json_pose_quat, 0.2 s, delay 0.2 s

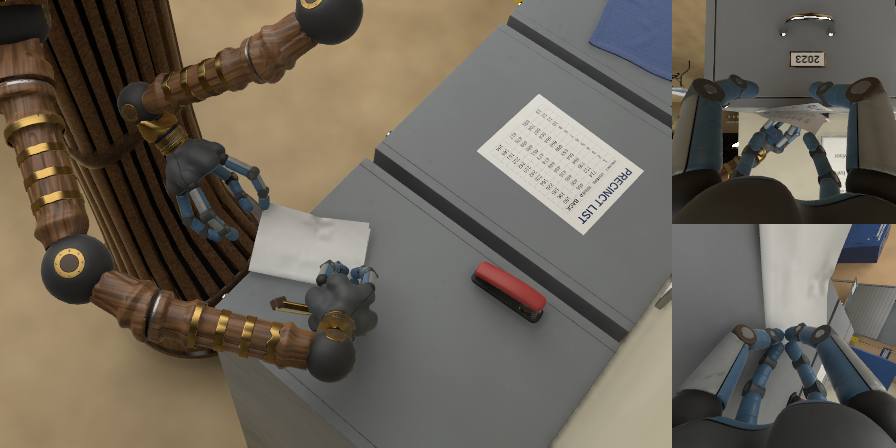R 736 -111 22, -38 65 -65, 38 75 54, 10, tips 0 -14 178, 15 0 179, 0 16 179, -14 1 178. L 491 -154 25, 82 1 -57, -41 71 -58, 100, tips 0 60 179, 60 0 179, 0 -60 179, -60 0 179. Camera 1063 -602 1362, -28 37 -89, 76 65 4
{"right": {"position": [0.736, -0.111, 0.022], "rotation": [0.252, -0.116, -0.902, -0.330], "gripper": 0.010, "thumb": [0.000, -0.014, 0.178], "index": [0.015, 0.000, 0.179], "middle": [0.000, 0.016, 0.179], "ring": [-0.014, 0.001, 0.178]}, "left": {"position": [0.491, -0.154, 0.025], "rotation": [0.429, -0.341, 0.818, -0.174], "gripper": 0.100, "thumb": [0.000, 0.060, 0.179], "index": [0.060, 0.000, 0.179], "middle": [0.000, -0.060, 0.179], "ring": [-0.060, 0.000, 0.179]}}

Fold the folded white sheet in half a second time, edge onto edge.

{"right": {"position": [0.735, -0.112, 0.016], "rotation": [0.253, -0.117, -0.903, -0.328], "gripper": 0.022, "thumb": [0.000, -0.025, 0.183], "index": [0.016, 0.000, 0.179], "ring": [-0.021, -0.007, 0.181]}, "left": {"position": [0.514, -0.157, 0.026], "rotation": [0.434, -0.341, 0.815, -0.178], "gripper": 0.108, "thumb": [0.000, 0.064, 0.179], "index": [0.064, 0.000, 0.179], "middle": [0.000, -0.064, 0.179], "ring": [-0.064, 0.000, 0.179]}}
